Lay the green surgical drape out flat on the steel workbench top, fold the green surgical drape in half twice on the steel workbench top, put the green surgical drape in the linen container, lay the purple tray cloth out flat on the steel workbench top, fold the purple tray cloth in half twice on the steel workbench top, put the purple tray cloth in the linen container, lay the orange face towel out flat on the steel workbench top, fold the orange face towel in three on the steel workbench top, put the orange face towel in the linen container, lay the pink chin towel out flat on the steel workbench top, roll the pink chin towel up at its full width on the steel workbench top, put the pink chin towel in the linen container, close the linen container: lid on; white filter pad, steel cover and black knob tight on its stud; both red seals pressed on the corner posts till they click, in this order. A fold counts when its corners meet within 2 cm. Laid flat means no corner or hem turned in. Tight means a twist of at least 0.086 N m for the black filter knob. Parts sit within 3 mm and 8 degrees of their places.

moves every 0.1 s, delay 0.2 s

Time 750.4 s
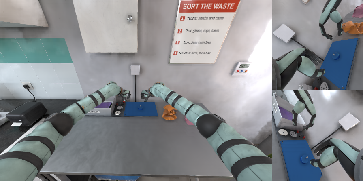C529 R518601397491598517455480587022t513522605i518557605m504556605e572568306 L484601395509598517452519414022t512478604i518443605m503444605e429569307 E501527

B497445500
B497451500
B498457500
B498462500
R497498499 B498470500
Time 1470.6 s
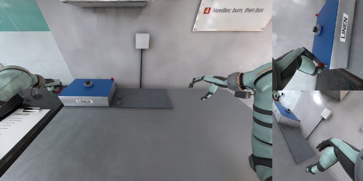C537 R573562334475595521462471588062t513502605i518577605m503577605e610590270 L387578354461589524458506410002t516471604i514450605m506462553e375564257 E501527

Lt500479492
hold
L500499499
L500500499
hold
L501500499
L501500499
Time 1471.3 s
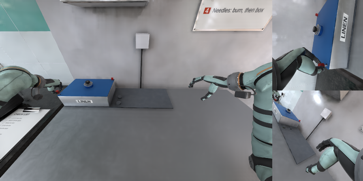C537 R573562334475595521462471588062t513502605i518577605m503577605e610590270 L387578354461589524458506410003t515472605i514451605m506462553e375564257 E501527

L500500498
L500501498
hold
L500500499
L500501499
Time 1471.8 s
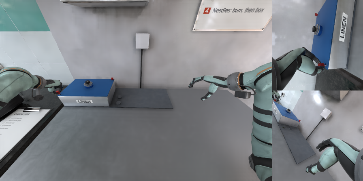C537 R573562334475595521462471588062t513502605i518577605m503577605e610590270 L387579354461589524458506410003t515472605i514451605m506462553e375565257 E501527

Lt501478491
L501501498
L500501499
L500501499
L500500499
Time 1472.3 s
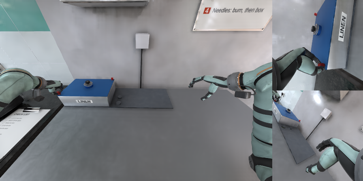C537 R573562334475595521462471588062t513502605i518577605m503577605e610590270 L387580354461589524458506410002t515471605i514450605m506462553e375566256 E501527

L500500499
L500501499
hold
hold
hold
